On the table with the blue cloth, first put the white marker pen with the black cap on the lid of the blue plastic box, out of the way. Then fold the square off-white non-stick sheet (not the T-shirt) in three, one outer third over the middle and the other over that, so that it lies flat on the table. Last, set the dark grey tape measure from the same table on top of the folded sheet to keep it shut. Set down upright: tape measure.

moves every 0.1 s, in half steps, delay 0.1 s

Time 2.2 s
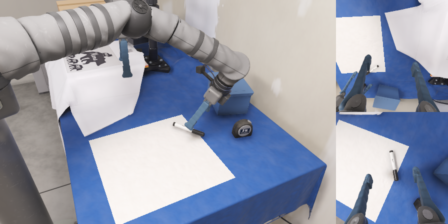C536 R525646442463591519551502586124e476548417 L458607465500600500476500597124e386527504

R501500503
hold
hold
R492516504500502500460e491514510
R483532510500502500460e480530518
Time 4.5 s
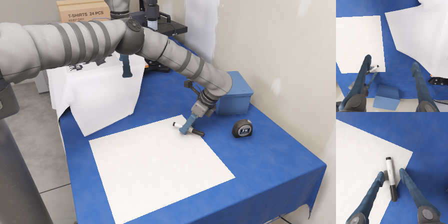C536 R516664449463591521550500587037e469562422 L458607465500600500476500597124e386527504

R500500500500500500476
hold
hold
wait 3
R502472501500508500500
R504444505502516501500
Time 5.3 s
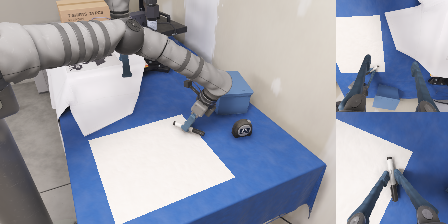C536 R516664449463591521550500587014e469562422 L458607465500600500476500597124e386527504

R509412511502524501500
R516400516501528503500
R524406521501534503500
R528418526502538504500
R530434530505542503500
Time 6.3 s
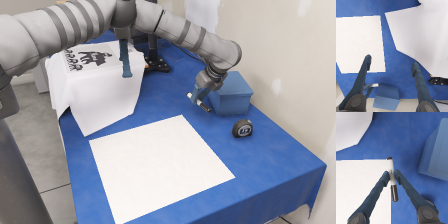C536 R526635458475588540585500553014e465545426 L458607464500600500476500597124e386527504

R550460548504548501500
R548464550504548501500
R552472552506548502500
R556480557507548500500
R558490564507548500500
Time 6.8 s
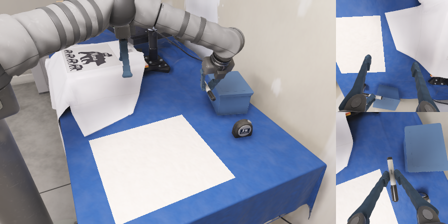C536 R536627468490587548598500521014e464544427 L458607464500600500476500597124e386527504

R561498568507548497500
R563506571507550497500
R564514573507550497500
R564518573507548497500
R564518570507546497500
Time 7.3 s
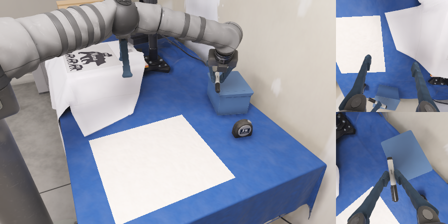C536 R549627482507585552599500486014e466551426 L458607465500600500476500597124e386527504

R555516559507538497500
R542512545507530497500
R525508527505518496500
R513504513504510498500
hold
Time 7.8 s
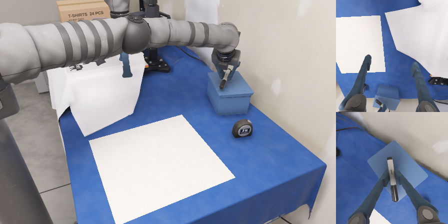C536 R559630493521583551592500461014e474560418 L458607464500600500476500597124e386527504

hold
hold
hold
R500510500
R500522500
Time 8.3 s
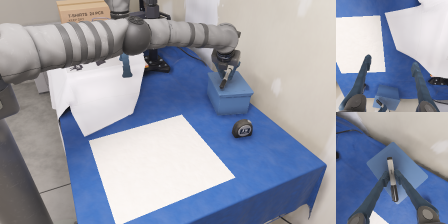C536 R560630493523583552591500460014e474560418 L458607465500600500476500597124e386527504

R500530500
R500530500
R500520500
hold
R501506498
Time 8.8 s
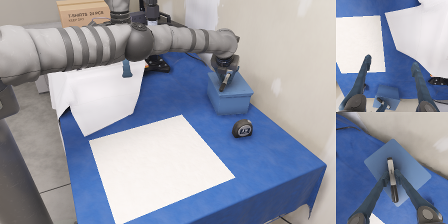C536 R560635493523583551592500460014e476564416 L458607464500600500476500597124e386527504

R500502500
hold
hold
R500500500500500500520
hold
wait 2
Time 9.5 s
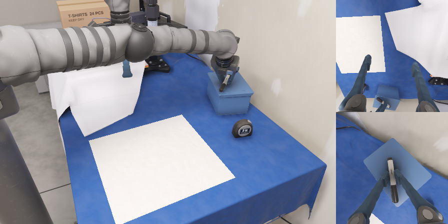C536 R560635493523583551591500460014e476564415 L458607464500600500476500597124e386527504

hold
hold
hold
hold
hold
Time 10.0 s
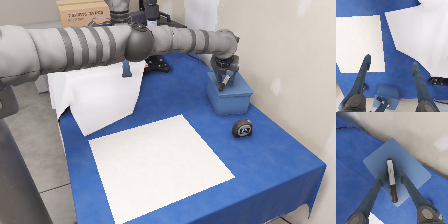C536 R560635493523583551591500460034e476564415 L458607464500600500476500597124e386527504

R497478493 L500510500500492500460
R492456483 L497522501500484500460
R487434472 L494540501500472500460
R484432463497498501500e445426552 L494550501500464500500
R484444446493494500500 L494558501500456500500
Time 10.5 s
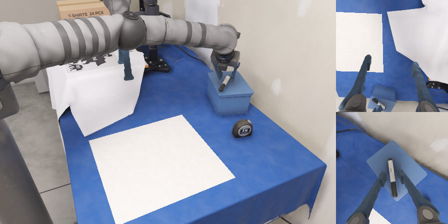C536 R559628490523582552592500460034e471558422 L458611465500600500466500594120e387528505

R483462428488488499500 L494562501500454500460
R482484401481482499500 L494564501500454500460
R482498380475476498500 L494564501500454500460
R480508366472472498500 L493562500500454500460
R479510360472470498500 L493562500501454498477
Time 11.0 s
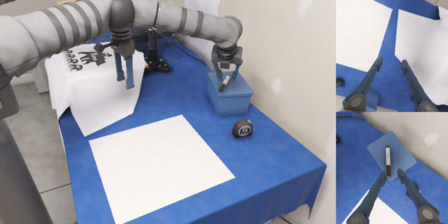C536 R555622472519587545595495470034e463547428 L457624465499600500437500578044e388537506

R474514359472472498500e494470501 L496560499501454498500
R470518362472472498500 L497558498501454498500
R461524365472472498500 L502554494500454500500
R454530368474472499500 L503552488500454500500
R444536373476472500500 L508548484500452500500
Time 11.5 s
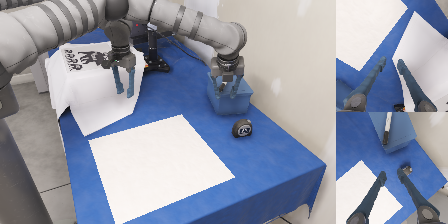C536 R549625444514594532599489491034e461541429 L456637464500600500415500552035e388546507

R439540376476472503500e488488507 L512544479501454498500
R429544384479472505500e488490507 L516542472501454498500
R425550389481474504500e488494507 L521538469500454500500
R420554393482474505500 L526536462498454499500
R418554396482476505500 L531530458498454499500
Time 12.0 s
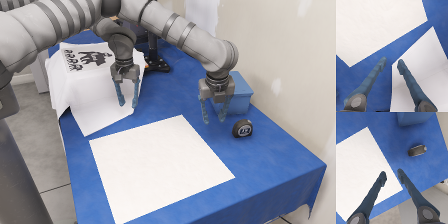C536 R535634419508598520599490512034e457539431 L459646459499600500402499521035e392554503

R417554398482476505500 L534526453501454498500
R414554398483476503500e490514508 L536522450501454498500
R414554398483476503500e491516506 L539520446501454498500
R417554398483476503500e495520504 L538520448500454500500
R421552403483478503500e497526505 L535522451500454500500
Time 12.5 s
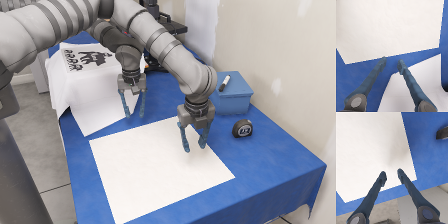C536 R518645398503599510595494530034e455541433 L466651449500600500401500487035e399561494

R428550413485478504500 L532522456500454500500
R442542432488482504500 L525520466501460498500
R460536451491486503500 L521520473501466498500
R474534468493492503500 L516526480499478497500
R481538478 L513532480
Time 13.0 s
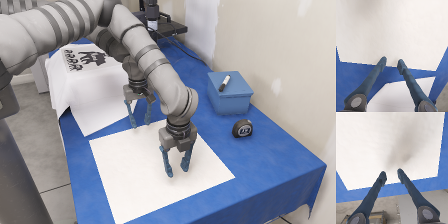C536 R505655383500600501590499543034e454547433 L472655441499600500409499459035e405566485

R487542484 L513538485
R491544489 L508542488
R494544494 L504542493e501534481
R498542496 L502542497
R500530500 L500530500
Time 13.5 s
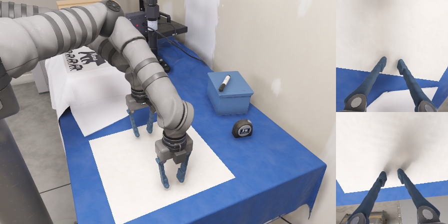C536 R503664380499600500590500544034e455554433 L474664439500600500410500456035e406572480

R500516500
hold
hold
R501508503500498500500 L497508501500498500500
R503508507500496500500 L492508502500496500500
R503508509500492500500 L487508501500492500500
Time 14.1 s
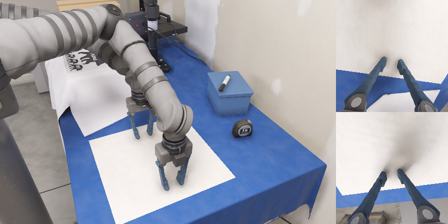C536 R503665380500600500590500544034e455556433 L474665439500600500410500455034e406574479

R505508513500490500500 L483508503502490501500
R507508514500488500500e500498500 L481508504502488501500
R508508517500488500500 L479508503500488500500
R507508519500486500500 L476508503500488500500
R508508520500486500500 L476508503500486500500
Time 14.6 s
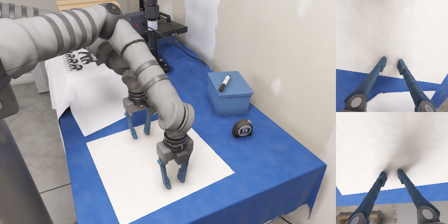C536 R504665382500600500586500550034e455555433 L471665439500600500414500449034e404575481

R507508522500484500500 L476508503502486501500
R507508522500484500500 L477508502502486501500
R507508522500484500500 L477508502502486501500
R507508522500486500500 L477508502500486500500
R507508522500486500500 L477508502500486500500
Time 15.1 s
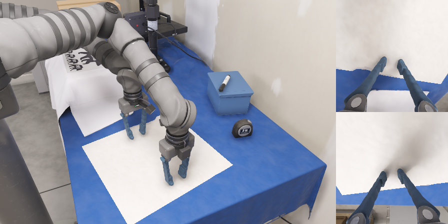C536 R505665386500600500581500559034e454555434 L467665439500600500420500441034e402575484

R507508522500486500500 L477508502500488500500
R505508521500486500500 L480508501501488503500
R504508519502488501500 L481508499501490503500
R504508519502490501500 L483508500502490501500
R503508517500492500500 L486508500500492500500
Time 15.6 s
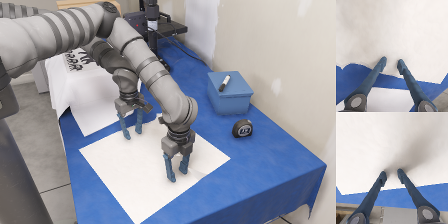C536 R507665389500600500575500566034e452555434 L464665439500600500425500434034e400576487

R501508513500494500500 L487508501
hold
hold
hold
R501490503e509474497 L497490501
R497472501e513450495 L496472499
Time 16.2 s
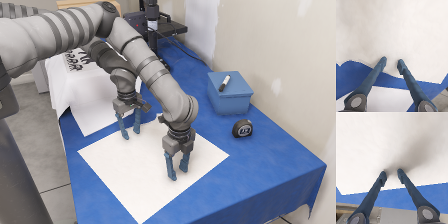C536 R507665391500600500573500569034e452555435 L462665439501600500427500431034e399576488

R492456490e511440495 L487456494
R482452476 L476454486
R466468453 L453468473
R451484433 L433484460
R439496415 L412496448
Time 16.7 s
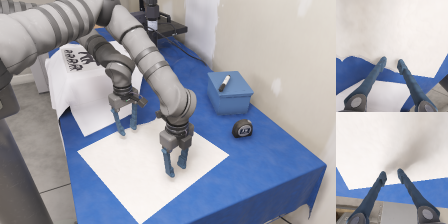C536 R504659388500600500573500569034e453546434 L459659437501600500427500431035e399572491

R434500405500502500500e531502482 L402502441e487514513
R430502400e540506476 L397502438e487518508
R429502399e548512472 L396502437499502502500e492520502
R429502401e549520470 L401502440e497518498
R433502409499502502500e548524468 L407502444e500518493
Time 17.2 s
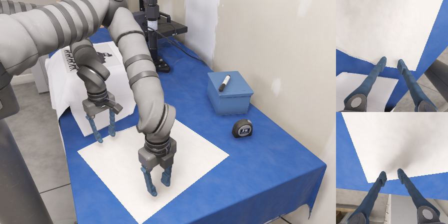C536 R491658369501600500573499568034e459546430 L439658425501600500427501432035e396574494

R447502425e545522470 L422502455501502503500
R460502444 L441502465
R476502467 L466502479
hold
hold
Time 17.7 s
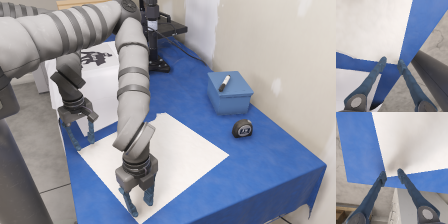C536 R480659354500600500574500567034e468551425 L424659416500600500426500432035e396577493

hold
hold
hold
R501514498 L500514500
R499530497 L498530499
R499542497 L497542498
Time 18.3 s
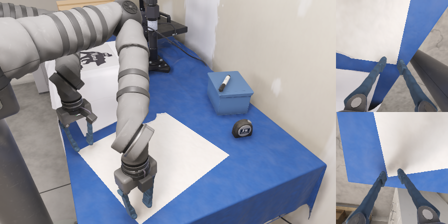C536 R480660353500600500574500567034e468551424 L423660415500600500426500433035e396577492

R498542499 L497542498
R498530499 L498530499
hold
hold
hold
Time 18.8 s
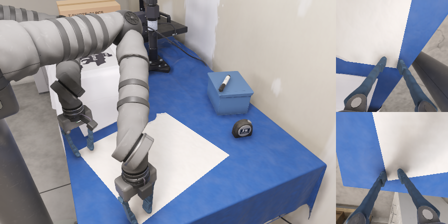C536 R480665353500600500574500567034e468558424 L423665415500600500426500433034e396581491

R500508500500500500466 L500508500500500500465
hold
hold
hold
hold
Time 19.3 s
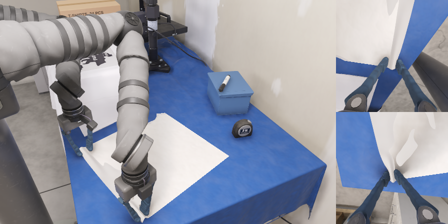C536 R480666353501600501574499567002e468558424 L423666415501600501426501433011e396581491

hold
hold
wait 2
R501494496 L496492502
R502484494 L495482504
R503474492e509474494 L492474504
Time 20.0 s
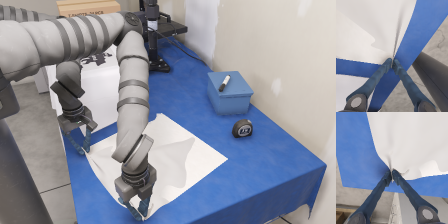C536 R480666353500600500574500567001e468558424 L423666415500600500426500433001e396581491

R504470493e509468494 L492470504
R504466493 L492468504
R504464493 L494464506
R504460493 L494462506
R505458496 L495460504
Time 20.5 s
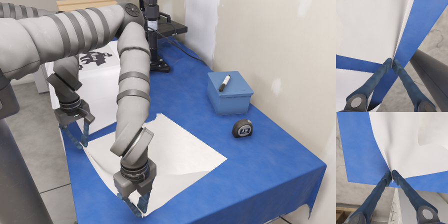C536 R480659352500600500574500568001e470552423 L422659415500600500426500433001e396577493

R506458499 L499458504
R509458501 L500460507
R511458502 L503460509
R511458505 L507460512
R514460507e491456503 L508460513
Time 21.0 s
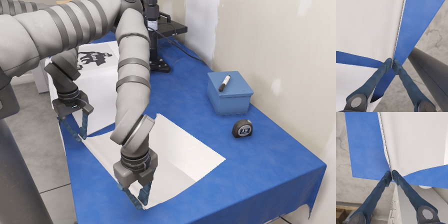C536 R481651352500600501574500568001e469545424 L423651416501600500426501433001e397572494

R518460510e488456504 L509462516
R519462511e485458504 L512464518
R518462512e484462506 L512466518
R520464513e482462505 L514464519
R518466512 L512466518
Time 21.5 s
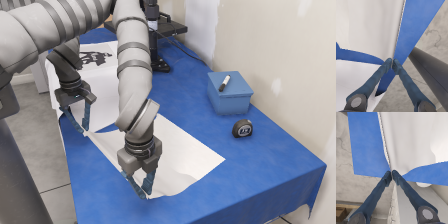C536 R483643355500600500574500567001e466536425 L425643419501600500426500433001e397566496

R514476507 L508476513
hold
R506494499 L499496504
hold
hold
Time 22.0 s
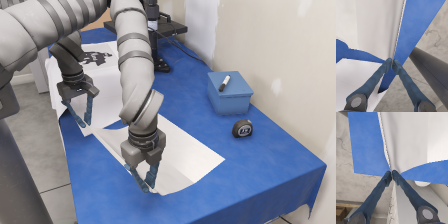C536 R485639357500600500574500568001e464532425 L427639420500600500426500433001e396563497

hold
hold
hold
hold
hold
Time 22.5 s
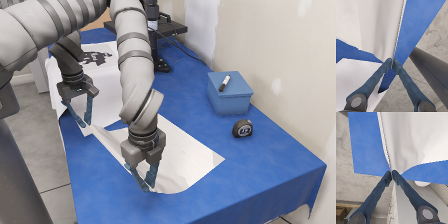C536 R485639357500600500574500568001e464532425 L427639420501600500426501433001e396563497

hold
hold
hold
hold
R504498498
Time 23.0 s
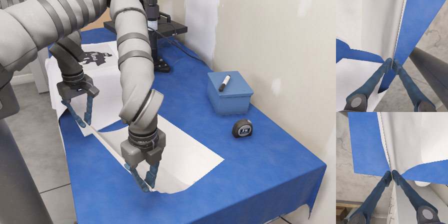C536 R485639357500600500574500568001e464532425 L427639420500600500426500433001e396563497

hold
hold
hold
hold
hold
